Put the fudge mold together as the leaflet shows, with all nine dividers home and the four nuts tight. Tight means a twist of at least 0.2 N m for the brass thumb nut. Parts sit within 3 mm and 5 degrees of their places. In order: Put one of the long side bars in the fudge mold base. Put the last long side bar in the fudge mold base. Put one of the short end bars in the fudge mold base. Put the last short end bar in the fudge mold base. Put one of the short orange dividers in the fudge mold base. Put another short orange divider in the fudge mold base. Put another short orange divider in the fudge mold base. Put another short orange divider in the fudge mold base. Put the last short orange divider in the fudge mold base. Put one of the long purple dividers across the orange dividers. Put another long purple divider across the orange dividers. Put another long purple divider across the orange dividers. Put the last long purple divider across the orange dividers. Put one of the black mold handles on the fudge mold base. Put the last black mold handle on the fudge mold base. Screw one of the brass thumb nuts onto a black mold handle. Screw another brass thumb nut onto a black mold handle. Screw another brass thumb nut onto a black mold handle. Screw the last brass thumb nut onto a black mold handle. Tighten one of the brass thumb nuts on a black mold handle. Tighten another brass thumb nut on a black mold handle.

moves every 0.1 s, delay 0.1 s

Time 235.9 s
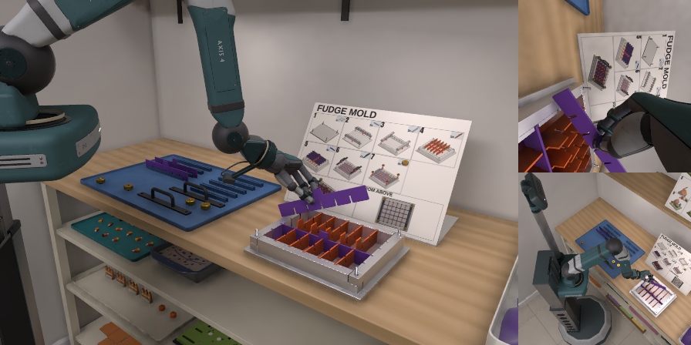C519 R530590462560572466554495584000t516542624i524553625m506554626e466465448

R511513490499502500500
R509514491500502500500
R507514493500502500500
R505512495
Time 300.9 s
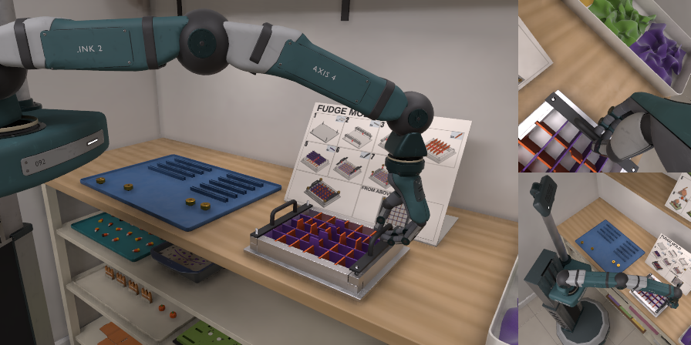C519 R560592429456581539562559448005t515538624i524558625m507558625e478505417

R500506500
R500504500
hold
hold
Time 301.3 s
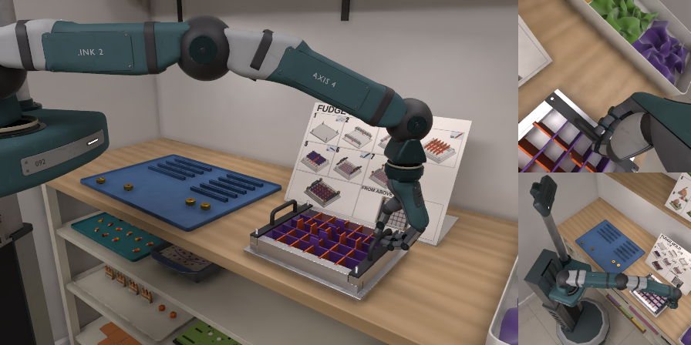C519 R560594429456581539562559448005t515538624i524558625m507558625e478506417

Rt500506498i499497499m500497499
Rt500501500i500501500m500500501
Rt500498500i500502500m500502500
Rt500496500i500504500m500504500
Rt500496500i500504500m500505500
R500500500i500502500m500503500
Rt500497500m500501500
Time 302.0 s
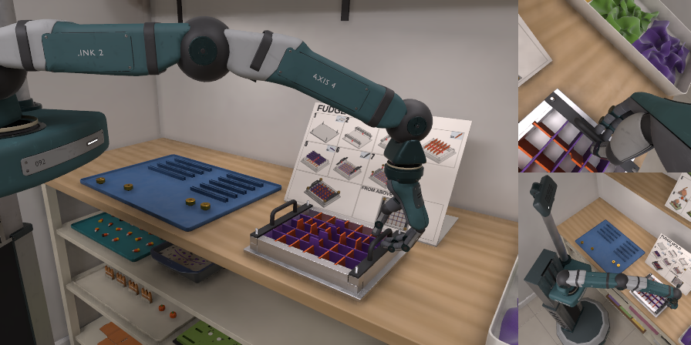C519 R560594429456581539562559448014t515533625i524562625m507562625e478506417

hold
hold
R500499500i500501501
R500496500
R500492500i500501500
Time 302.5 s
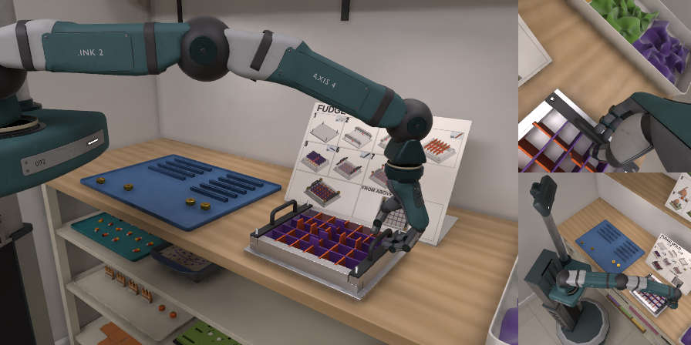C519 R560593429456581539562559448017t515531625i524563626m507563625e478506417

R500485500
R499477500
R499478500
R499488500
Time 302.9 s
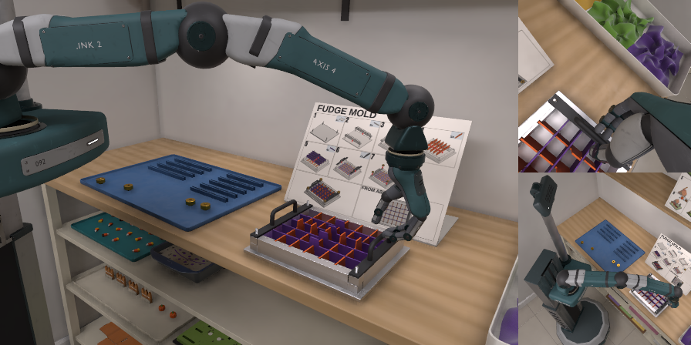C519 R560586429457581539562559448017t515531624i524563625m507563625e477499417

hold
hold
R494492505500498500500
R487486511500496499500
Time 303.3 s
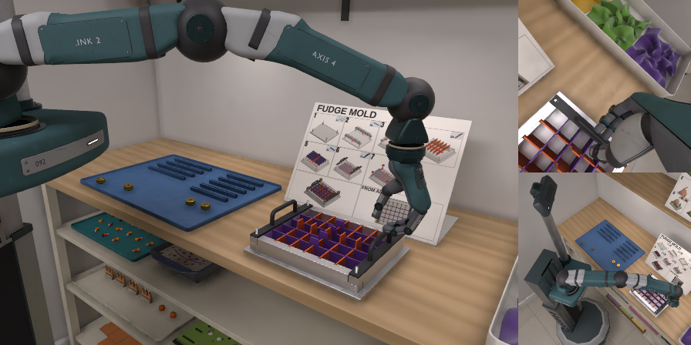C519 R559584429456581539563559449017t515531624i524563625m507563625e477497417

R474486521500492496500
R461492530500488495500
R454496535500486495500
R452499535500485495500
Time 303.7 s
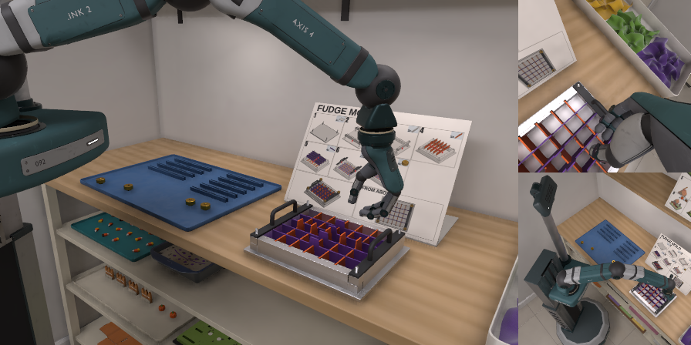C519 R545580441456584532574554459017t515531624i524563625m507563625e470475423

R452501535500485494500
R452501536500484495500
R453501536500484495500
R454501536500484495500
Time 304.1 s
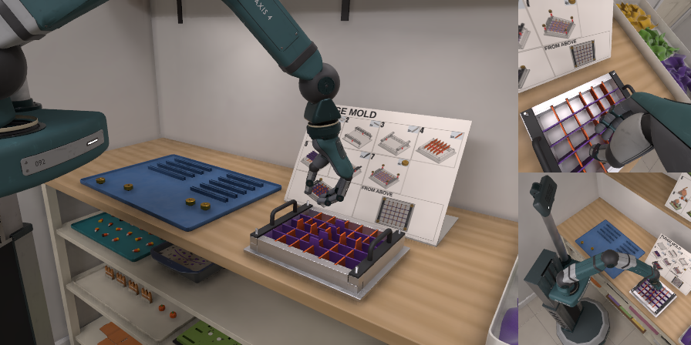C519 R525581455457588522585547478017t515531624i524563625m507563625e459461430

R453502536500483495500
R452503537500482495500
R452503538501482494500
R453502537501482494500
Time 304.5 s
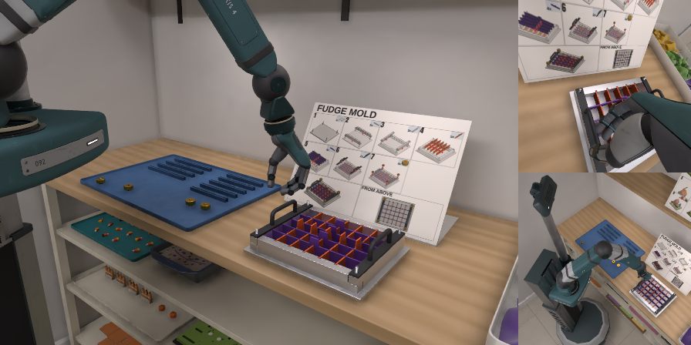C519 R505582469461591512592540501017t515531624i524563625m507563625e450453438

R452500536501481494500
R451500536501480494500
R450501537501480495500
R451501538501480495500
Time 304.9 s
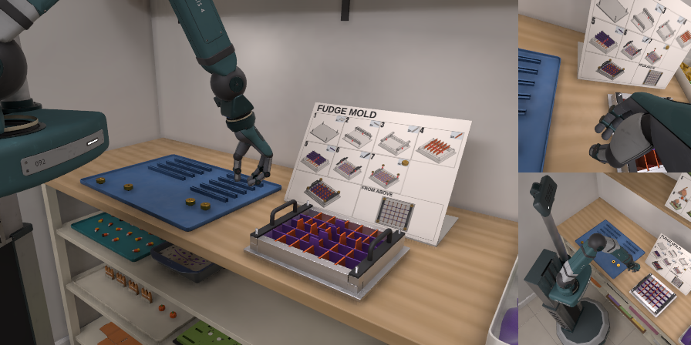C519 R486582483467594503591531528017t515531625i524563625m507563625e441448445

R451501539502480495500
R452501540502479494500
R451501539502479494500
R450501538502479494500
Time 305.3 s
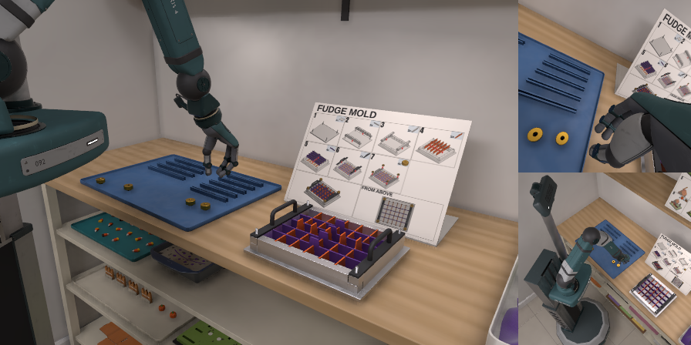C519 R467583498475597496580523555017t515531625i524563625m507563625e432447453

R450501538503479494500
R449501538503479494500
R449500538503479495500
R448500537504479495500
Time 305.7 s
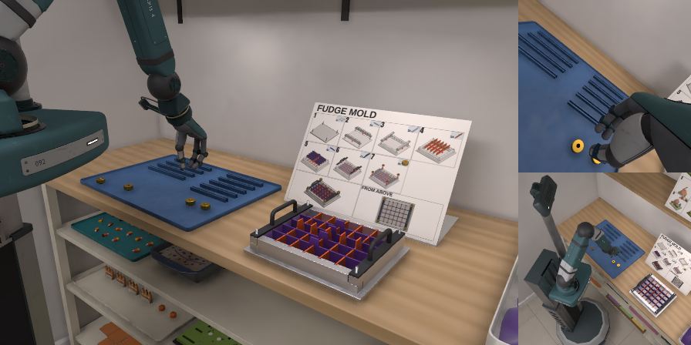C519 R447583513486599494561514578017t515531625i524563625m507563625e422447461

R448501536504479495500
R449502535504480495500
R450502535504481495500
R451501534505482495500
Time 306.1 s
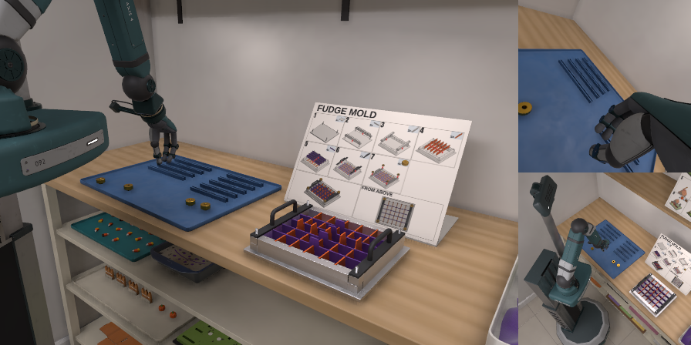C519 R428584527495600496537505593017t515531625i524563625m507563625e412449468

R458500530504485496500
R468500523503489497500
R481500514502494499500
hold
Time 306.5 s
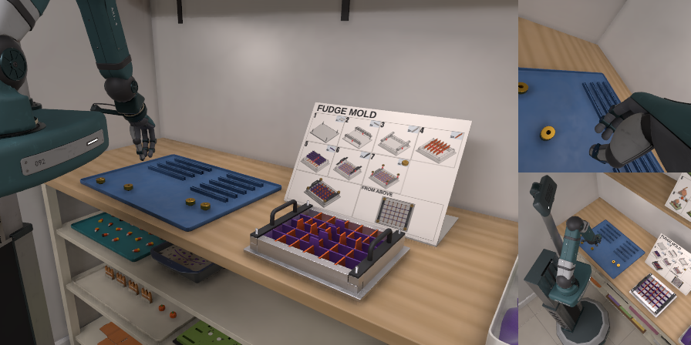C519 R415584536500600500520500598017t515531625i524563625m507563625e405451472

hold
hold
B500500501
B500500510
B500500526
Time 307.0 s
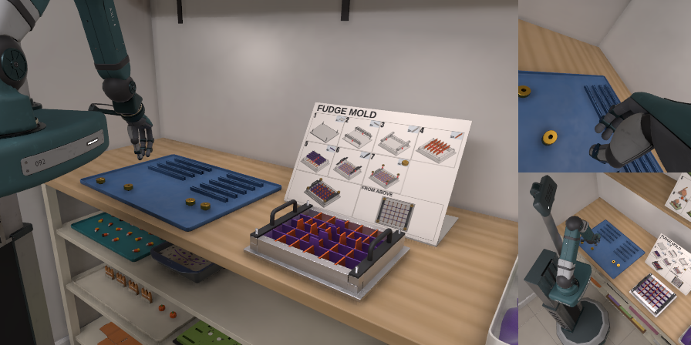C519 R414584537500600500520500598017t515531625i524563625m507563625e405451472

R499500500 B500500545
B500500558
R499500500 B500500565
B500500564
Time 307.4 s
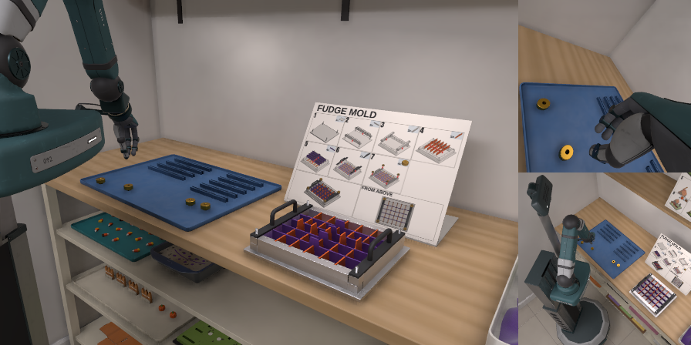C519 R397584540500600500507500600017t515531625i524563625m507563625e396451476

B500500558
B500500545
B500500528
hold
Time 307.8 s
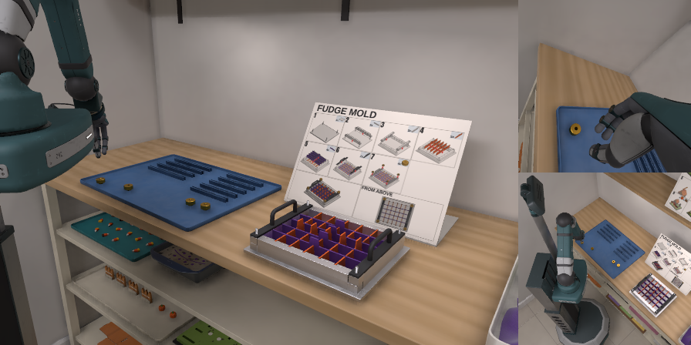C519 R378584542500600500491500600017t515531625i524563625m507563625e388451477

R502500500
R501500500
hold
hold
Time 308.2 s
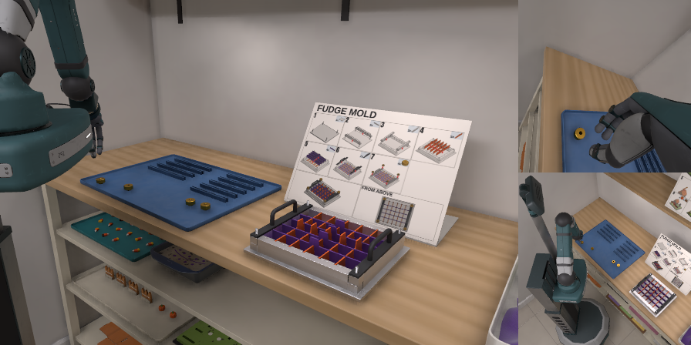C519 R378584542500600500491500600017t515531625i524563625m507563625e388451478

hold
R499501504t500498500i500501500m500502500
R497504509t500494500i500505500m500506500
R495516517500499500500
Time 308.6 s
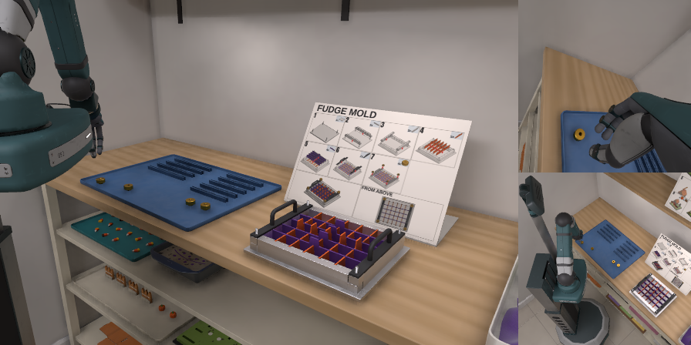C519 R377585544500600500491500600020t515529625i524564625m507565625e387452479

R494527522t500495500i500505500m500505500
R494532521500499500500t500495500i500504500m500504500
R494529518500499500500
R496521510
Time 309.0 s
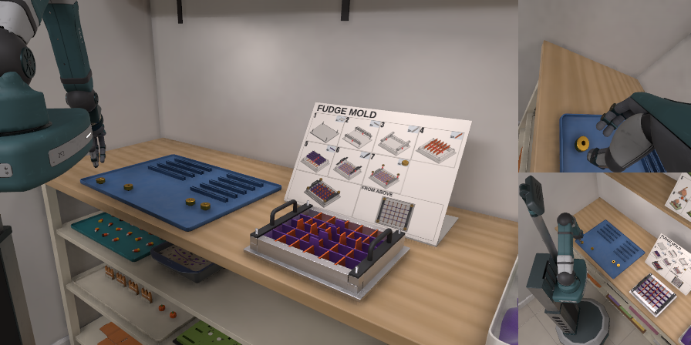C519 R375597552500600499489501599032t515523624i524570625m507570625e386463488

R499513504
R500506501
hold
hold
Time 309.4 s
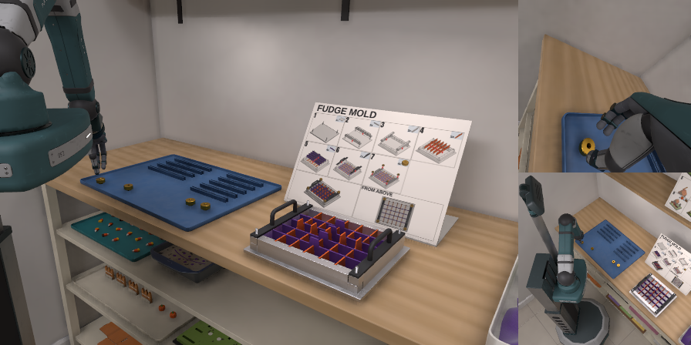C519 R374600553500600500489500599034t514522624i524571625m507571625e385467490

hold
R501506500
R501513500
R501517499
R501516499
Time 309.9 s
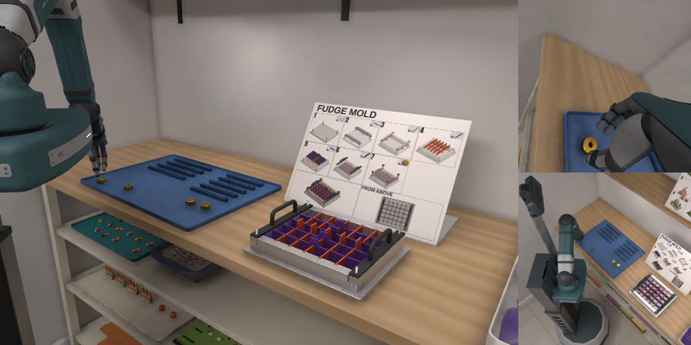C519 R374604553500600500489500599034t514522625i524571625m507571625e385470492

R501514499
R501512500t501507500i500496500m500496500
R500508500
R500503500i500496500m500496500
